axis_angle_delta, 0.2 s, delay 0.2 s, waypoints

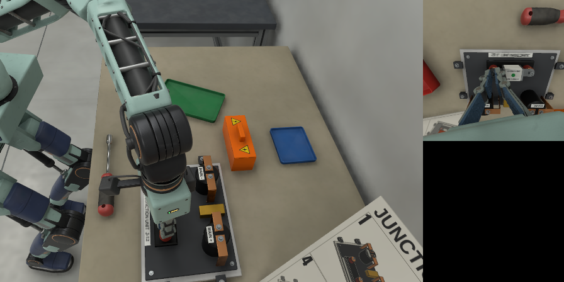R 519 -348 70, 0 0 -100, -41 91 0, 9. Camera 555 -620 674, 7 63 -77, 100 0 9

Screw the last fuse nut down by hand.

position: 0.0 0.0 0.1; rotation: 0.00 0.00 -1.00 49.7; gripper: 0.0
